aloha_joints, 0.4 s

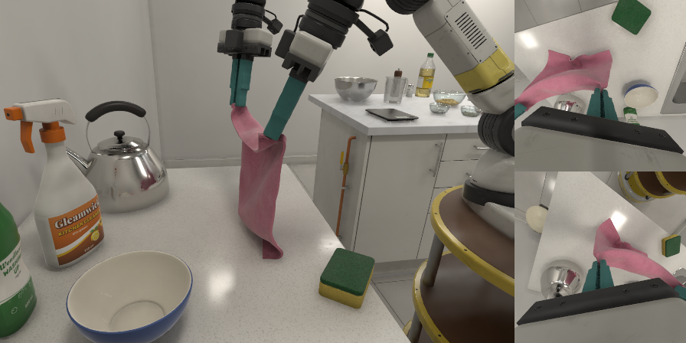R joints 21 33 21 63 -10 78 -46, 701 -261 1141, 13 17 -98, -68 73 4, 4. L joints -13 23 10 87 -13 51 1, 674 -22 1142, 35 -16 -92, 42 91 0, 4. Camera 791 473 1278, -17 -91 -38, -98 17 3
[-0.223, 0.401, 0.166, 1.520, -0.232, 0.889, 0.023, 0.03, 0.375, 0.576, 0.371, 1.097, -0.178, 1.364, -0.803, 0.04]

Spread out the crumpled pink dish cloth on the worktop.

[-0.178, 0.253, 0.253, 1.614, -0.143, 0.973, -0.180, 0.05, 0.497, 0.366, 0.396, 1.296, -0.116, 1.382, -0.954, 0.05]
